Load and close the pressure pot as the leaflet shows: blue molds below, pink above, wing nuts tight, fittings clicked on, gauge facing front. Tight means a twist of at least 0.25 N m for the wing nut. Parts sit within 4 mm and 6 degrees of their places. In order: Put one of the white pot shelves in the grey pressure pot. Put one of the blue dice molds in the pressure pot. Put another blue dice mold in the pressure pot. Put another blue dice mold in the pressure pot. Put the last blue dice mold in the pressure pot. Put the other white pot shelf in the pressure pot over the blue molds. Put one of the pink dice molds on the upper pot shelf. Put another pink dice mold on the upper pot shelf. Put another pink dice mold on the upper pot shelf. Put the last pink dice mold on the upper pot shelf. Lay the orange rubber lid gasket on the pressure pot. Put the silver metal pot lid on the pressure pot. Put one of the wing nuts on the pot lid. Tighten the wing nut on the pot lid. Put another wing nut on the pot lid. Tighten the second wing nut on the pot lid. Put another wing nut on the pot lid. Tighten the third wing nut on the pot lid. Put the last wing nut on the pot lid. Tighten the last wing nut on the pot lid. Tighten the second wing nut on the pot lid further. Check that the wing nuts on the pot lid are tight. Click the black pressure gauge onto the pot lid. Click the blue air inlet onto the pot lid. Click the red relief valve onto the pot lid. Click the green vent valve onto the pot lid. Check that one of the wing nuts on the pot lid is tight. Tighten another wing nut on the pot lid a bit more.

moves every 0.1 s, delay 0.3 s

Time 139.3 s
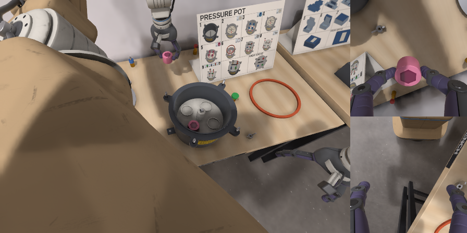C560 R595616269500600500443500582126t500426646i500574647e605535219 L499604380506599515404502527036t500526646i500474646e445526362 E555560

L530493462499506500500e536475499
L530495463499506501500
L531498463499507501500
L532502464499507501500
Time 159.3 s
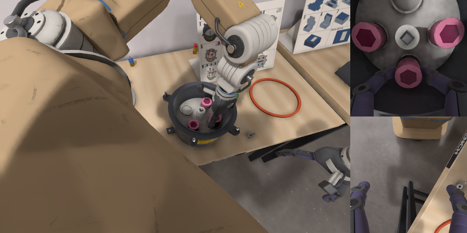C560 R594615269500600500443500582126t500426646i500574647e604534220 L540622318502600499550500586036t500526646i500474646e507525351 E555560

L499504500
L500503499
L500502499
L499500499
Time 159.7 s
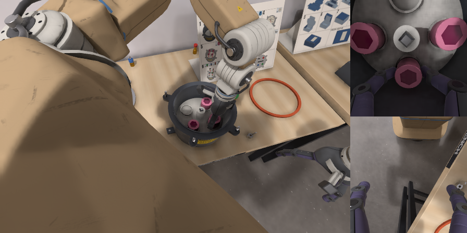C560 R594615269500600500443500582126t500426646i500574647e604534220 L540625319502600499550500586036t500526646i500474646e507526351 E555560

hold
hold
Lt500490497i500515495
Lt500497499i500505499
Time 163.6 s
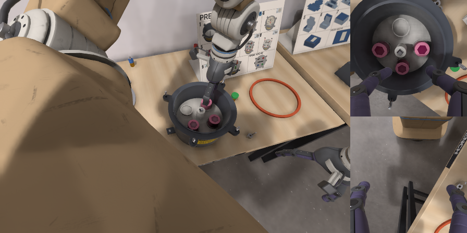C560 R594616269500600500443500582126t500426646i500574647e604534220 L531599333502600499548500588056t500537646i500464646e486511358 E555560

L474498539501497500500
L474500537501497501500
L472503536501498501500
L472506534501498501500
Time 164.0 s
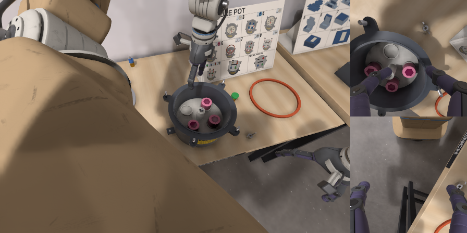C560 R595616269500600500443500582126t500426646i500574647e605535220 L522599347502600499546500589057t500537646i500464646e474511360 E555560

L471510532501498501500
L470515531502498500500
L470518529502498500500
L469519528501498501500
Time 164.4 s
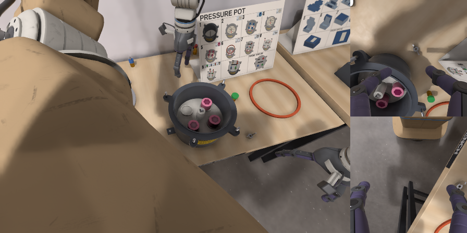C560 R595616269500600500443500582126t500426646i500574647e605535219 L508602365501600498542501591057t500537646i500464646e457517362 E555560

L470519527501498500500
L470520526501498500500
L469521526501498500500
L467520524501498500500
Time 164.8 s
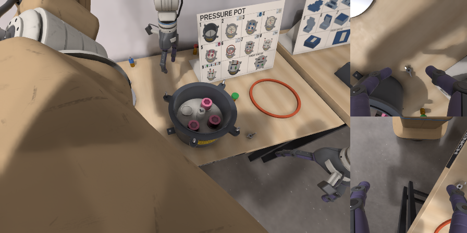C560 R595616269500600500443500582126t500426646i500574647e605535219 L495611378501600499540501592057t500537646i500464646e447525362 E555560

L465518521501498500500e485518497
L461514515502498500500e481518494
L456511510501498501500e477515491
L454506504501498500500
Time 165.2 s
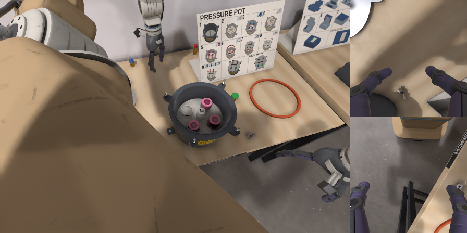C560 R595616269500600500443500582126t500426646i500574647e605535219 L483620388501600499537501593057t500537646i500464646e442529361 E555560

L453503498501498500500
L455500495501498500500e472509484
L454501494500498501500e475504483
L455500491500498501500e476500482
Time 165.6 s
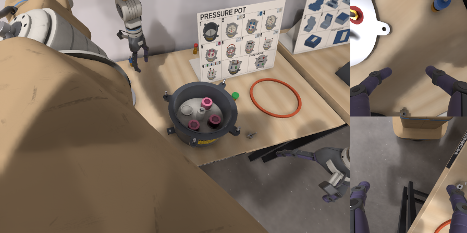C560 R595615269500600500443500582126t500426646i500574647e605534219 L462624392501600499534500594057t500537646i500464646e428538355 E555560

L456500487500497501500e476497481
L456499483501496501500e475492478
Re499499502 L457499478501496501500e476487476
L461498474500496500500e478481474
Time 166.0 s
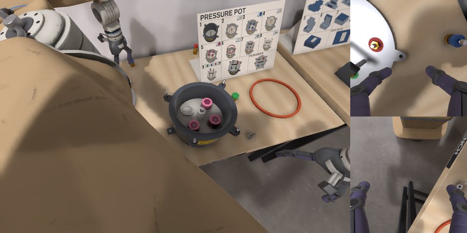C560 R595616269500600500443500582126t500426646i500574647e605534219 L442625389501600499531500595057t500537646i500464646e416539346 E555560

L462497471500495500500e481480474
L463496471500495500500
L462495469500495500500
L463496468500495500500
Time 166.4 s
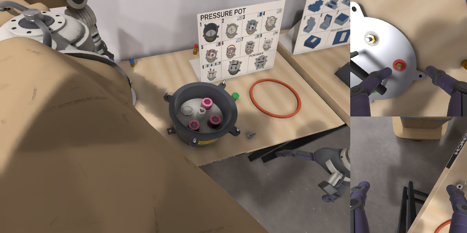C560 R595616269500600500443500582126t500426646i500574647e605534219 L425625379501600500525500597057t500537646i500464646e406532334 E555560

L465498468500496500500
L467498466500496500500e487496468
L469499463e489497467
L471501461500498500500e491497466
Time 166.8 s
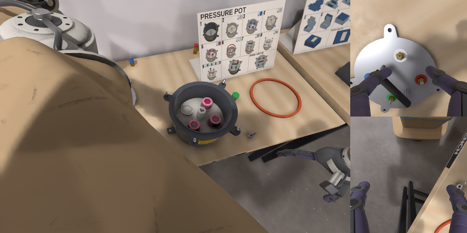C560 R595615269500600500443500582126t500426646i500574647e605534219 L411623368500600500518500598057t500537646i500464646e400528323 E555560

L473502460
L476502460500499500500e497487473
L477503459e502478480
L479504460e506471490
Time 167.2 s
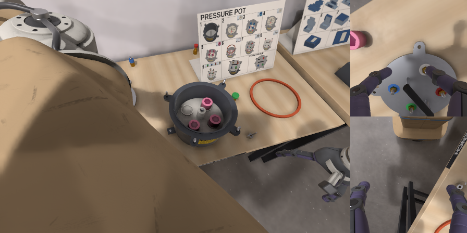C560 R595616269500600500443500582126t500426646i500574647e605535220 L396625350500600500515500599057t500537646i500464646e394526304 E555560

L481503461e508470498
L483501466e507475502
L486501473e505485502
L489501479e503492501
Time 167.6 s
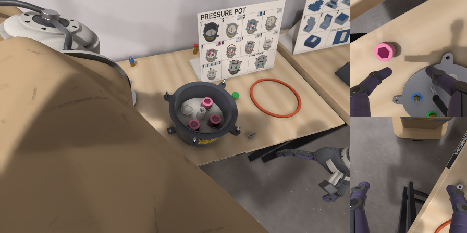C560 R595616269500600500443500582126t500426646i500574647e605535220 L388627335500600500514500599057t500537646i500464646e395518299 E555560

L492500486e502497500
L495499492e501499500
hold
hold
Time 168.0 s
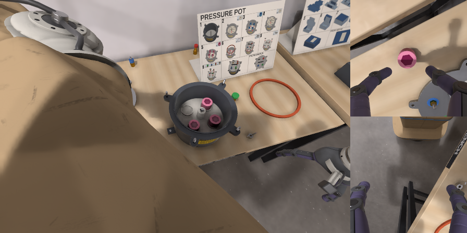C560 R595616269500600500443500582126t500426646i500574647e605535220 L383628325500600500514500599057t500537646i500464646e397510299 E555560

hold
hold
hold
L501499500
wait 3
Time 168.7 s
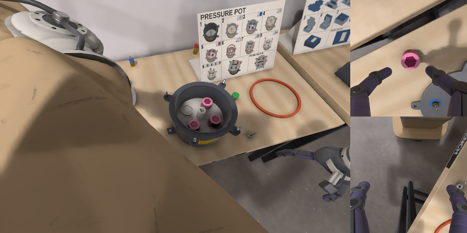C560 R595616269500600500443500582126t500426646i500574647e605534220 L382628324500600500514500599057t500537646i500464646e398509299 E555560

L500504499
L500509500e498507509
L499515500e498511514
L499519500500500499500e496516513
L499519500e495518508
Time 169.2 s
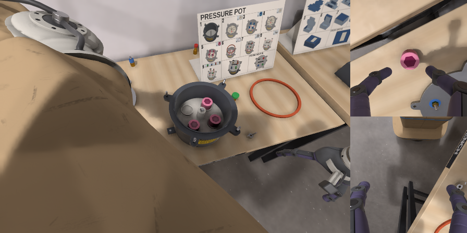C560 R595616269500600500443500582126t500426646i500574647e605534220 L382629324500600500514500599057t500537646i500464646e397511300 E555560

L499517500e496518505
L500514500e497515503
L500510500
hold
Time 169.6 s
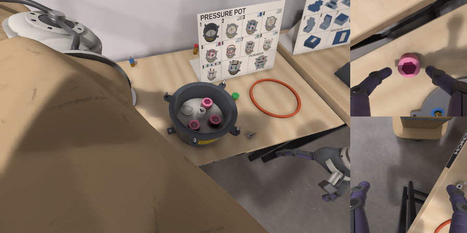C560 R595616269500600500443500582126t500426646i500574647e605535220 L382638325502600500514500599057t500537646i500464646e396518304 E555560

L500501499
hold
hold
hold
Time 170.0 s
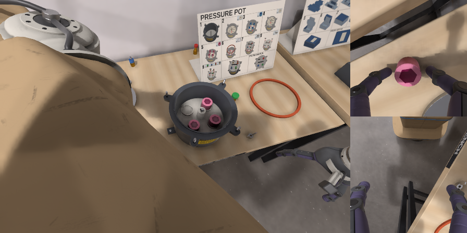C560 R595616269500600500443500582126t500426646i500574647e605535220 L382642325501600500514500599057t500537646i500464646e395521304 E555560

hold
L499498498
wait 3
Lt500495500i500505500
hold
Lt500495500i500505500
Lt500495500i500505500
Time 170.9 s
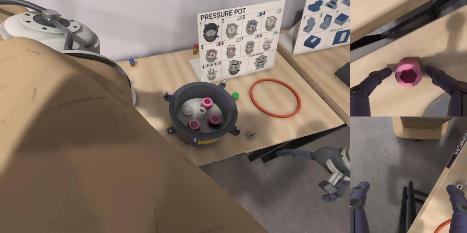C560 R595616269500600500443500582126t500426646i500574647e605535220 L382642325501600500514500599057t500537646i500464646e395521304 E555560

Lt500495500i500505500
Lt500495500i500505500
Lt500495500i500505500
Lt500499500i500501500
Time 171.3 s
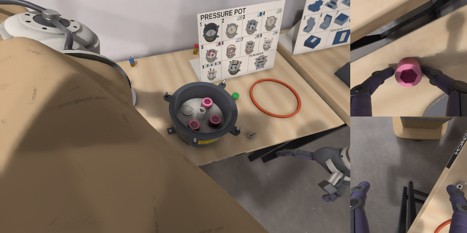C560 R595616269500600500443500582126t500426646i500574647e605535220 L382642325501600500514500599044t500530646i500470647e395521304 E555560

Lt500495499i500508498
Lt500490497i500516495
Lt500486496i500520494
hold
Lt500486496i500520494
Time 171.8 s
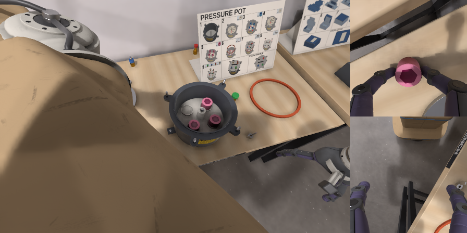C560 R595616269500600500443500582126t500426646i500574647e605535220 L382642325501600500514500599037t500527646i500473646e395521304 E555560

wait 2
L500493499
L500486499
L501478501500501500500
L502473505500502500500
L506474515500505500500
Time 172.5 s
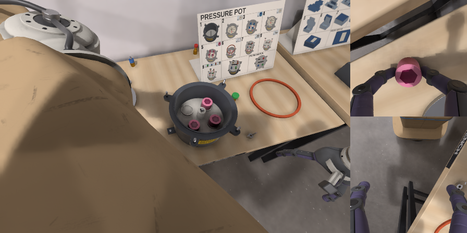C560 R595616269500600500443500582126t500426646i500574647e605535220 L382641325501600500514500599036t500526646i500474646e395520304 E555560

L510477526500509500500
L514483535500512499500
L516489539500514499500
L517493541500514500500
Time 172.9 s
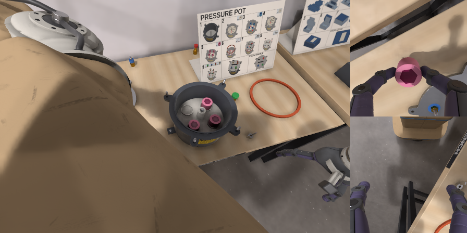C560 R595616269500600500443500582126t500426646i500574647e605535220 L384630330501600500520500598036t500526646i500474646e399509308 E555560

L518494542501514500500e509504527
L521495542501515500500e510505526
L523495540501516500500e512505527
L527496538501516500500e513505527
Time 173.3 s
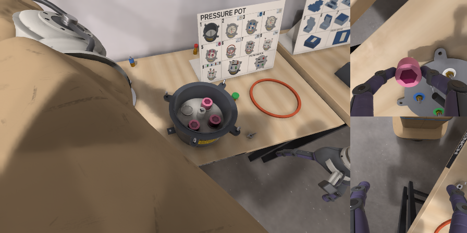C560 R595616269500600500443500582126t500426646i500574647e605535220 L390626345501600499537501593036t500526646i500474646e403508317 E555560

L531496535500517500500e513506526
L534496532500517500500
L535497530501517500500
L536499529501518500500
